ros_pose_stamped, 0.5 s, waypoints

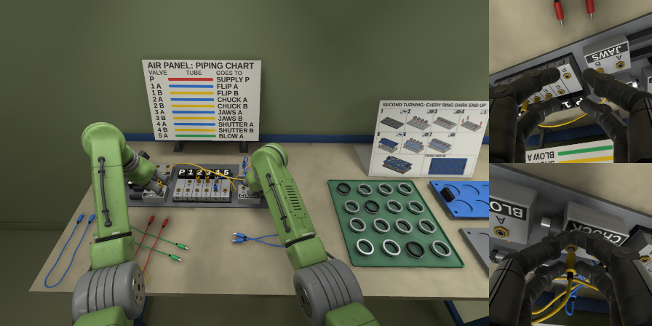R 637 -43 78, 38 8 -92, -32 95 -5, 0, tips 18 -5 147, 18 6 148, -18 11 147, -18 -12 147. L 584 278 159, 28 -13 -95, 42 91 0, 21, tips 18 19 147, 18 -18 147, -18 -19 147, -18 18 147. Base. Head 0 46. Camera 115 1 742, 70 0 -72, 0 -100 0
right_pose: {position: {x: 0.6366, y: -0.0426, z: 0.0784}, orientation: {x: -0.164, y: 0.966, z: 0.008, w: 0.198}}
right_gripper: {position: 0.0000}
right_thumb: {thumb_x: 0.0181, thumb_y: -0.0050, thumb_z: 0.1471}
right_index: {index_x: 0.0184, index_y: 0.0064, index_z: 0.1477}
right_middle: {middle_x: -0.0184, middle_y: 0.0113, middle_z: 0.1467}
right_ring: {ring_x: -0.0184, ring_y: -0.0123, ring_z: 0.1466}
left_pose: {position: {x: 0.5837, y: 0.2783, z: 0.1591}, orientation: {x: 0.213, y: 0.965, z: -0.032, w: 0.152}}
left_gripper: {position: 0.0212}
left_thumb: {thumb_x: 0.0183, thumb_y: 0.0188, thumb_z: 0.1469}
left_index: {index_x: 0.0184, index_y: -0.0184, index_z: 0.1468}
left_middle: {middle_x: -0.0184, middle_y: -0.0186, middle_z: 0.1467}
left_ring: {ring_x: -0.0184, ring_y: 0.0184, ring_z: 0.1467}
base: {forward: 0.0000, left: 0.0000, turn_left: 0.000}
head: {pan: 0.000, tilt: 0.798}

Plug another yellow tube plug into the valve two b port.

right_pose: {position: {x: 0.6363, y: -0.0433, z: 0.0734}, orientation: {x: -0.164, y: 0.967, z: 0.008, w: 0.197}}
right_thumb: {thumb_x: 0.0181, thumb_y: 0.0014, thumb_z: 0.1441}
right_index: {index_x: 0.0184, index_y: -0.0040, index_z: 0.1428}
right_middle: {middle_x: -0.0184, middle_y: 0.0030, middle_z: 0.1436}
right_ring: {ring_x: -0.0184, ring_y: -0.0038, ring_z: 0.1435}
left_pose: {position: {x: 0.5838, y: 0.2784, z: 0.1589}, orientation: {x: 0.213, y: 0.965, z: -0.032, w: 0.152}}
left_gripper: {position: 0.0216}
left_thumb: {thumb_x: 0.0183, thumb_y: 0.0190, thumb_z: 0.1469}
left_index: {index_x: 0.0184, index_y: -0.0188, index_z: 0.1469}
left_middle: {middle_x: -0.0184, middle_y: -0.0182, middle_z: 0.1468}
left_ring: {ring_x: -0.0184, ring_y: 0.0190, ring_z: 0.1468}
base: {forward: -0.0001, left: -0.0001, turn_left: 0.000}
